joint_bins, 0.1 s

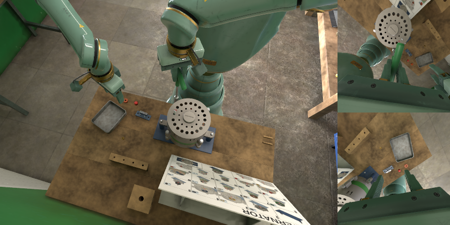R joints 110 63 -116 119 -117 89 -127, 404 -297 982, 0 0 -100, -41 -91 0, 58. L joints 134 -7 -114 99 149 -73 139, 341 -83 1091, -1 0 -100, 52 -86 0, 14. Torso joints 359. Base. Camera 675 -20 1574, -40 -11 -91, -28 96 0

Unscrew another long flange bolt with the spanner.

128 128 128 128 128 128 128 135 130 127 128 127 131 126 132 0 128 128 128 128
